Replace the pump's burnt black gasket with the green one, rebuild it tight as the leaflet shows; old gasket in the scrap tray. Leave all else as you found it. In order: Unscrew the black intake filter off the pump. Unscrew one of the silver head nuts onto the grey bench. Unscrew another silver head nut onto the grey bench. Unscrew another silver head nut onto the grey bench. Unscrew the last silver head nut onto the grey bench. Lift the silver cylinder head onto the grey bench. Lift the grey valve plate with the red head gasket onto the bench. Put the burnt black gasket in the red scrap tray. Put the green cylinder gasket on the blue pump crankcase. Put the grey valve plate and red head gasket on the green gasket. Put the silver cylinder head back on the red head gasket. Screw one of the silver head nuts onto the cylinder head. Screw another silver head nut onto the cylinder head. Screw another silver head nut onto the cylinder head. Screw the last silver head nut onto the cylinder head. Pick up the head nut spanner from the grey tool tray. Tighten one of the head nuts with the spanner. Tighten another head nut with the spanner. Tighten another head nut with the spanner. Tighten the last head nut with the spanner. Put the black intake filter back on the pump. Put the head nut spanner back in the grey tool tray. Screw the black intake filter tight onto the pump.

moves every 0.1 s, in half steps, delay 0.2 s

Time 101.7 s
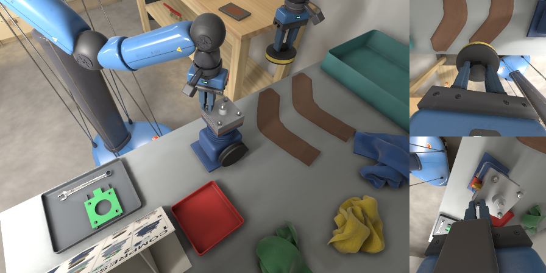C555 R502630366500600500599500490012e427595384 L568624428500600500407500463036e495577460

R496498501500386500500
R496498501500386500500
R497498502500394500500
R497498502500434500500
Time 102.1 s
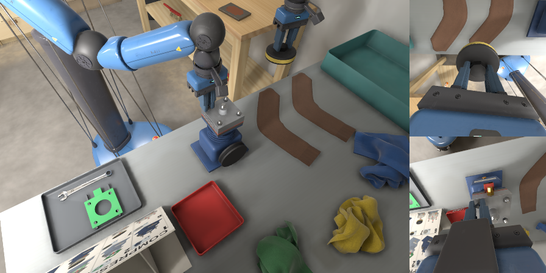C555 R502630366500600500572500569012e427595384 L568624428500600500407500463036e495577460

R497498502500476500500
hold
hold
R497498502501500502511
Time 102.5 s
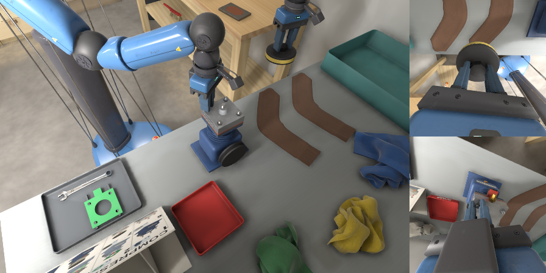C555 R502630366501600500549500587012e427595384 L567624428500600500407500463036e495577460

hold
hold
hold
hold
hold
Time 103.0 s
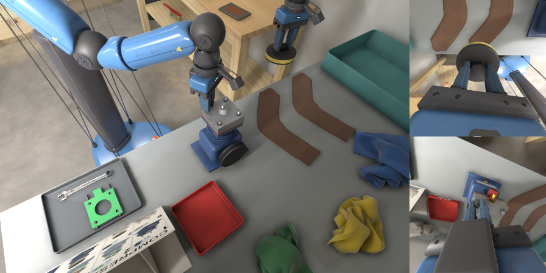C555 R502630366500600500549500587020e427595384 L567624428500600500407500463036e495577460

R500500500500508500500
R502500499500548500500
R500500500500592500500
R499498498500612500500
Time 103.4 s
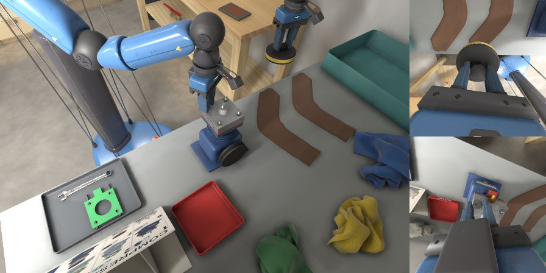C555 R501630366500600500556500583023e427595384 L567624429500600500407500463036e495577460

R497498499500616500500
R498498501500618500500
R498500501500616500500
R500500500500616500500
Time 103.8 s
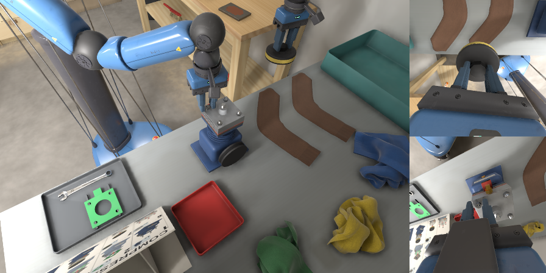C555 R501630366500600500599500513023e427595384 L567624428500600500407500463036e495577460

R500500500500616500500
R500498500500616500500
R500498500500616500500
R498500501501616502500
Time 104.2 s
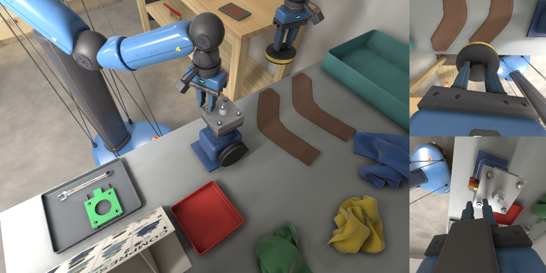C555 R501630366500600500572500430023e427595384 L567624428500600500407500463036e495577460

R498500501501618502500
R500498500500618500500
R500498500500616500500
R498500501500616500500
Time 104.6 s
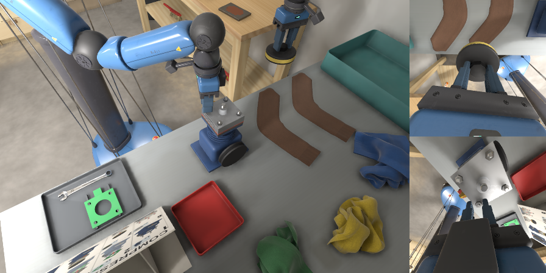C555 R501630366500600500490500401023e427595384 L567624428500600500407500463036e495577460

R498500501500616500500
R500500500500616500500
R500498500500610500500
R498498501500584500500
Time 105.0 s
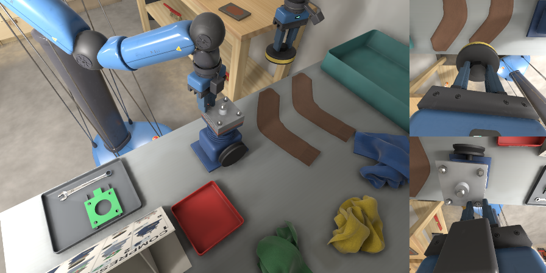C555 R501630366500600500416500446023e427595384 L567624428500600500407500463036e495577460

R498498501500552500477
R500500500500524500500
hold
hold
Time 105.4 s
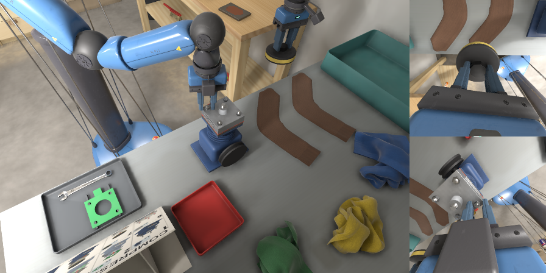C555 R501630366500600500400500498023e427595384 L567624428500600500407500463036e495577460

hold
hold
R496498501500492500500
R496498501500454500500
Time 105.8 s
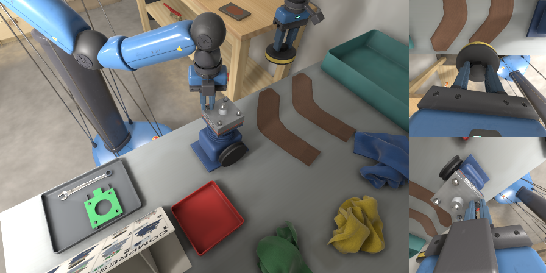C555 R502630366500600500400500499012e427595384 L568624428500600500407500463036e495577460

R496498501500414500500
R497498499500396500500
R497498499500392500500
R498498501500394500500
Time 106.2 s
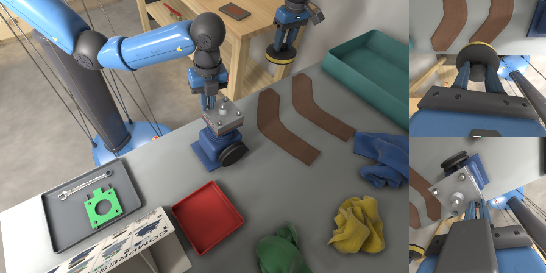C555 R502630366500600500410500456012e427595384 L568624428500600500407500463036e495577460

R498498501500394500500
R498498501500392500500
R498498501500392500500
R498498501500394500500
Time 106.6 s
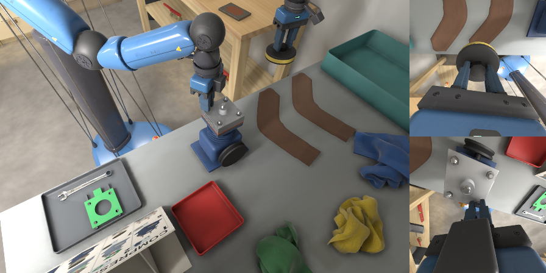C555 R502630366500600500472500404012e427595384 L567624428500600500407500463036e495577460

R499498503500394500500
R498498504500394500500
R498498504500394500500
R498498504500392500500
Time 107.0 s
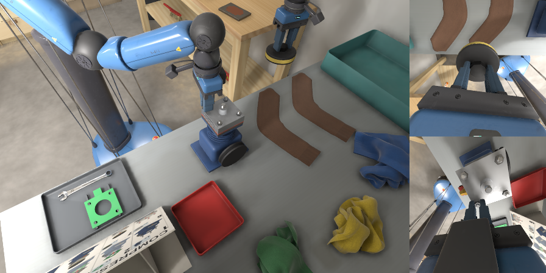C555 R502630365500600500551500414012e427595384 L567624428500600500407500463036e495577460

R498498504500392500500
R496498505500392500500
R496498505500394500500
R496498505501394502500
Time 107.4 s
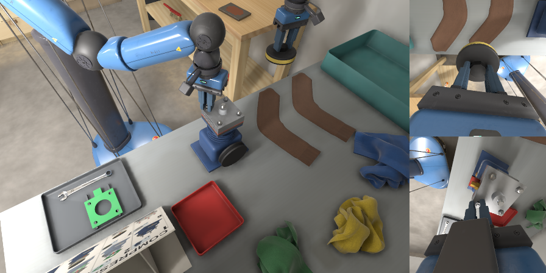C555 R502630365500600500598500480012e427595384 L568624428500600500407500463036e495577460

R496498505501392502500
R496496505500392500500
R494494506500400500500
R495494503501440502500
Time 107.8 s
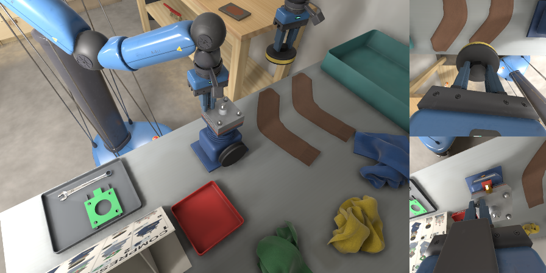C555 R502630365500600500581500558012e427595384 L568624428500600500407500463036e495577460

R495498503501480502500
hold
hold
R495482503499502496500
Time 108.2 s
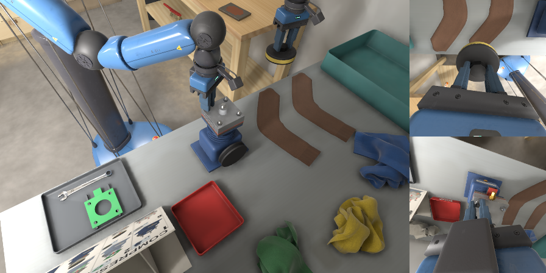C555 R502629366501600500554500584012e427595384 L568624428500600500407500463036e495577460

R492470505498506487500
R477474508499532484500
R463488510501562483500
R456504510506580487500
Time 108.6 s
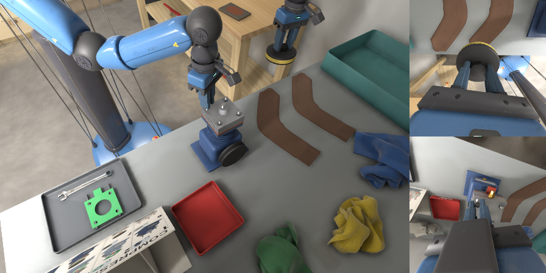C555 R501625366507600499558497581012e423598385 L568624428500600500407500463036e495577460

R456520510510590493500
R462538508514594503500
R469550508514596510500
R474556508510596512500
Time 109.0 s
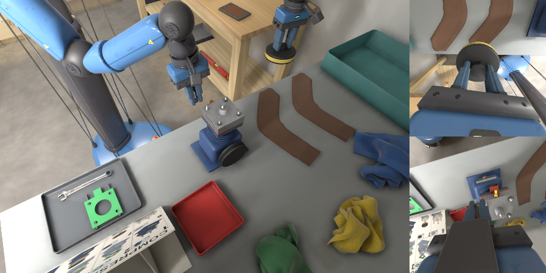C555 R491628368513599497594488531012e413605388 L567624429500600500407500463036e495577460

R476556506509594511500
R476558506509594506500
R477556505504596502500
R477556505503596501500
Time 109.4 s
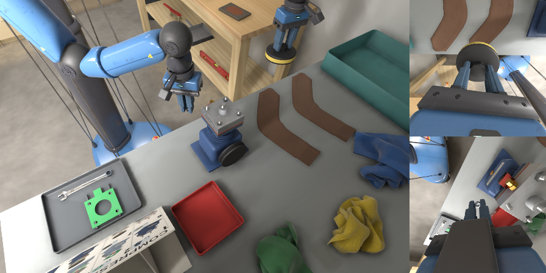C555 R486640370504600499591496459012e409607389 L568624428500600500407500463036e495577460

R477556505503596501500
R477558505503596501500
R480556506503596501500
R480556506503594501500
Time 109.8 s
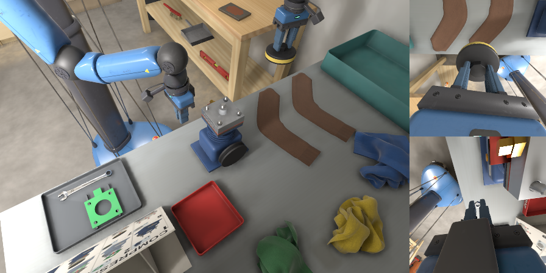C555 R481653371502600500539499408012e402610390 L567624428500600500407500463036e495577460

R477556505501594502500
R477558505501596502500
R478556507500596500500
R480554506500594500500
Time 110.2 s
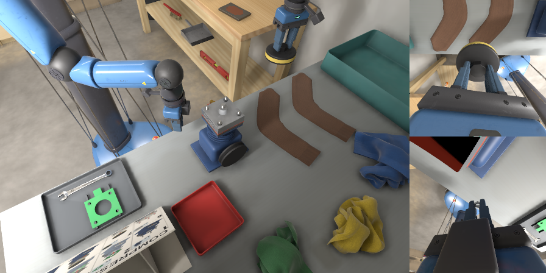C555 R476666372501600500467500406012e398611391 L567624428500600500407500463036e495577460

R482552505501586502500
R487544502500554500500
R494534502
R498518501502502499500
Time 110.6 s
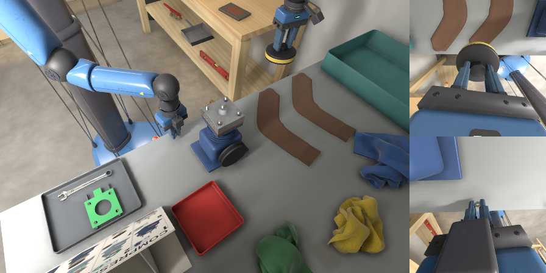C555 R472679373499600500416499446012e395612392 L567624429500600500407500463036e495577460

hold
R500500500500500500500
hold
R500500500500500500514
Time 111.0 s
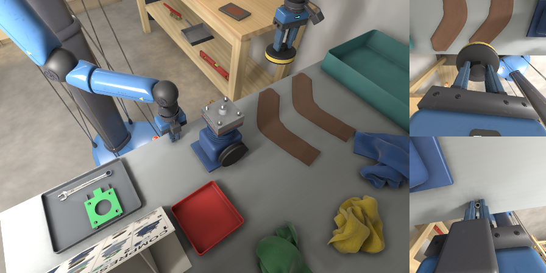C555 R472682373500600500414500449012e395612392 L567624429500600500407500463036e495577460

hold
hold
hold
hold
R500498500
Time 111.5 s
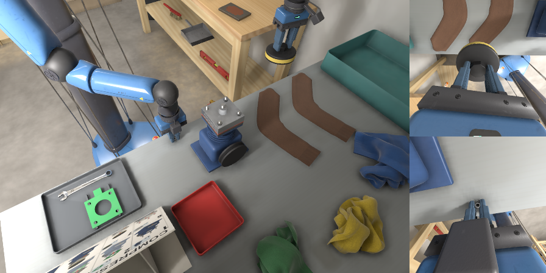C555 R472682373500600500414500449023e395612392 L567624429500600500407500463036e495577460

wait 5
R500500500
hold
R500500500
hold
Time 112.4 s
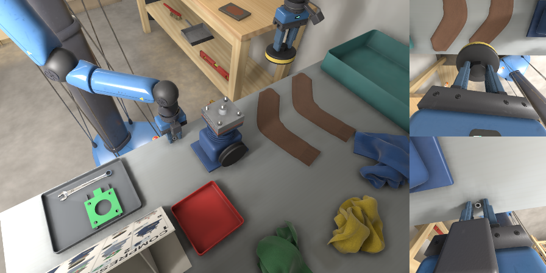C555 R472682373500600500414500449026e395612392 L567624428500600500407500463036e495577460

hold
R508462497500518500500
R518424495500538500500
R524406494500552500500
R527402494500560500500
R531400492500564500500
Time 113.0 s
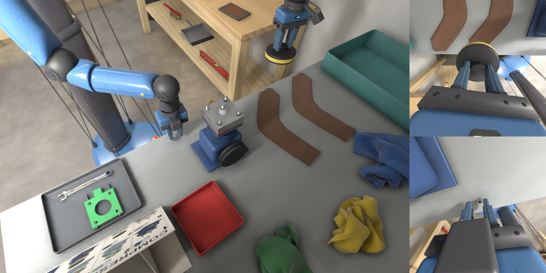C555 R475671373500600500406500466026e397611391 L567624428500600500407500463036e495577460

R531402492500564500500
R531400492500564500500
R532402494499564496500
R537404490501564483500
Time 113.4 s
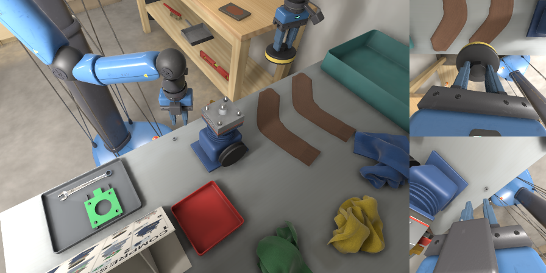C555 R481649371501600500401501515026e406608389 L567624428500600500407500463036e495577460

R541408490500564474500
R549420487502564477500
R559434485506564487500
R572454482509564499500
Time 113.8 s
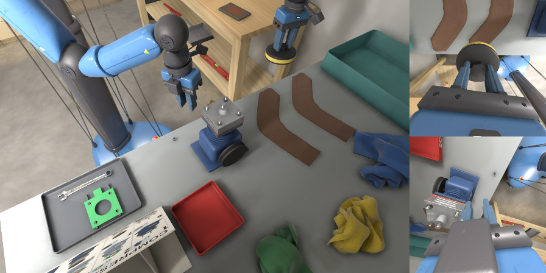C555 R490628369514599497421513560026e413604387 L567624428500600500407500463036e495577460

R581470481511562510500
R579482482511556517500
R572490482509550521500
R567496482507548517500
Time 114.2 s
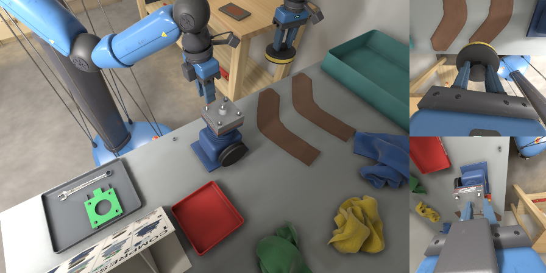C555 R506619365510599497458507591026e432590383 L567624429500600500407500463036e495577460

R566504483503546508500
R553520487500538500500
R529542493501520497500
R511550498
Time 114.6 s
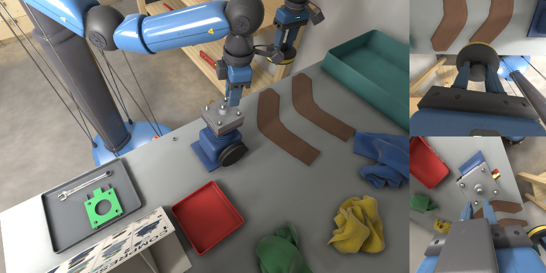C555 R522619361499600500493500600026e446572379 L568624428500600500407500463036e495577460

R502530499499500498500
hold
hold
R500510500
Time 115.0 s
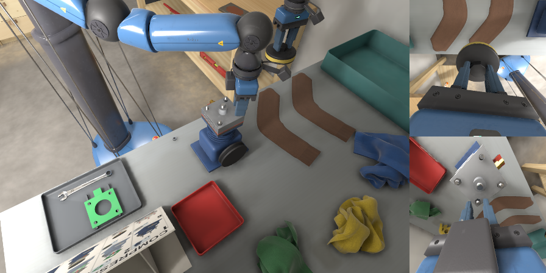C555 R524627360500600500499500600026e447571379 L567624428500600500407500463036e495577460

R500520500
R500520500
R500516500
hold
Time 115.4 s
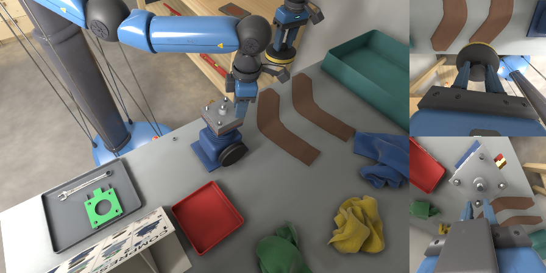C555 R524630360500600500498500600026e447571379 L567624429500600500407500463036e495577460

hold
R498500501500500500474
R498500501
hold
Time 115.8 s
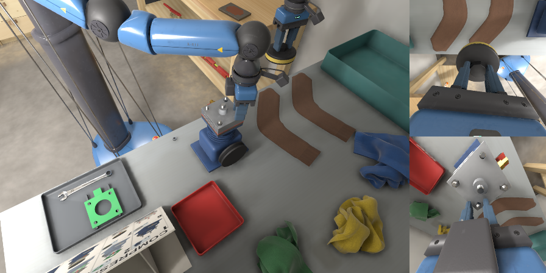C555 R524631360500600500498500600026e447571379 L567624428500600500407500463036e495577460

R500498500
hold
hold
hold
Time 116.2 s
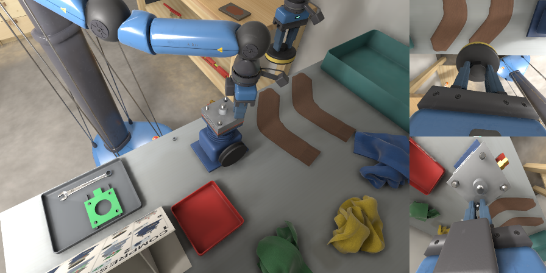C555 R524632360500600500498500600012e447571379 L567624428500600500407500463036e495577460

hold
R500498500499450498500
R500498500499402498500
R500498500500386500500
R500498500500386500500
R500498500500386500500
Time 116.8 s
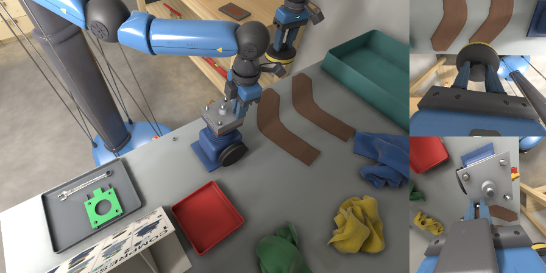C555 R524631360500600500443500582012e447571379 L567624428500600500407500463036e495577460

R498498501500386500500
R498498501500386500500
R498498501500384500500
R498498501500384500500
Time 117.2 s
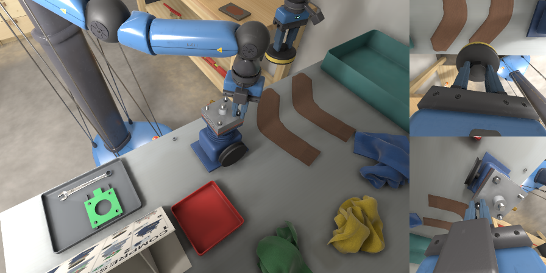C555 R524631360500600500400500508012e446572379 L567624428500600500407500463036e495577460

R498498501500386500500
R498498501500386500500
R498498501498384501500
R498498501498384501500
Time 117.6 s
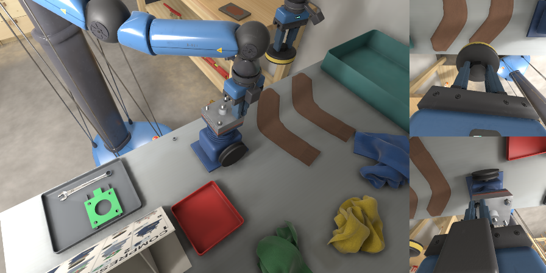C555 R525631360501600500431501428012e446571379 L567624428500600500407500463036e495577460

R498498501500386500500
R498498501500386500500
R497498499498386501500
R497498499498384501500
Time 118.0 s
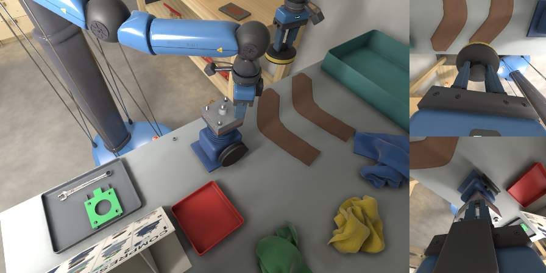C555 R525631360501600500512500401012e447571379 L567624428500600500407500463036e495577460

R497498499500384500500
R497498499500386500500
R497498499500386500500
R497498499500386500500
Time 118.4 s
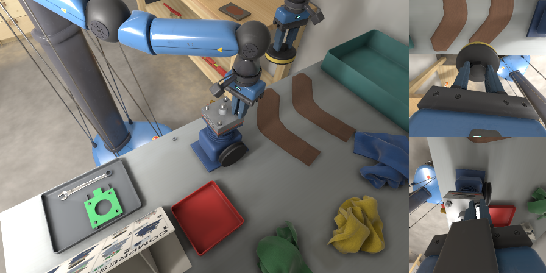C555 R525631360500600500585500447012e447571379 L567624429500600500407500463036e495577460

R497498499498384501500
R499498498498384501500
R499498498500386500500
R499498498499386498500
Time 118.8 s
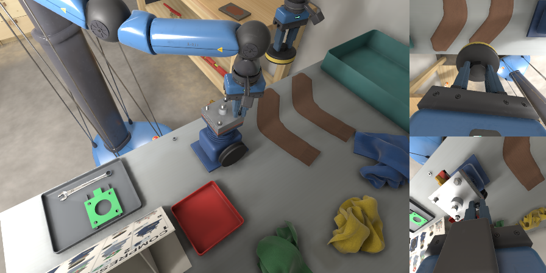C555 R524631360500600500595500533012e447571379 L567624429500600500407500463036e495577460

R499498498499394498500
R500498500500434500500
hold
R500498500500496500500
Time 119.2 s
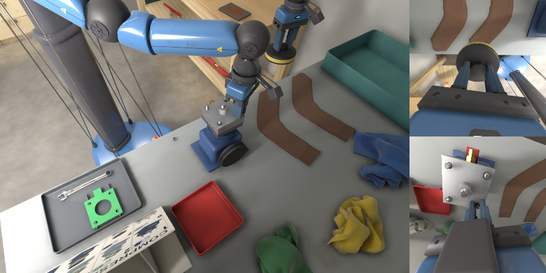C555 R524631360500600500550500587012e447571379 L567624429500600500407500463036e495577460

hold
hold
R500498500500500500511
hold
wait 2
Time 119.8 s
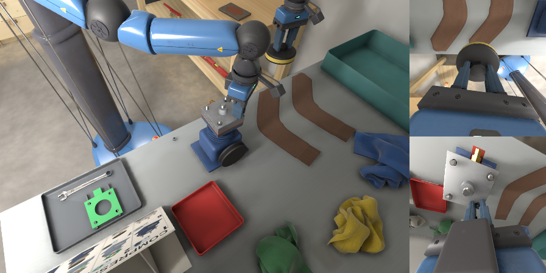C555 R524631360500600500548500588012e447571379 L567624428500600500407500463036e495577460

hold
hold
R498500501500510500500
R497500499500550500500
R497500499500594500500
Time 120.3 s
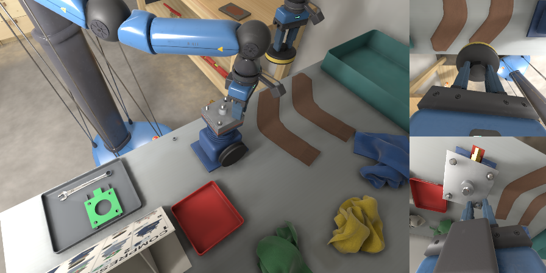C555 R525631360500600500549500587023e447571379 L567624428500600500407500463036e495577460

R500498500500612500500
R500498500500616500500
R498498501500616500500
R498500501500616500500
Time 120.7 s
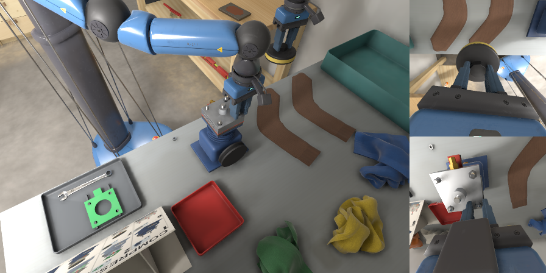C555 R525631360500600500594500535023e447571379 L567624428500600500407500463036e495577460

R500500500500616500500
R500500500500616500500
R498498501500618500500
R498498501500616500500
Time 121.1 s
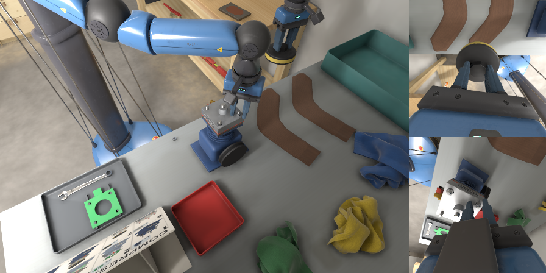C555 R525631360500600500586500448023e447571379 L567624428500600500407500463036e495577460

R500500500500616500500
R500500500500616500500
R498498501500616500500
R498498501500616500500
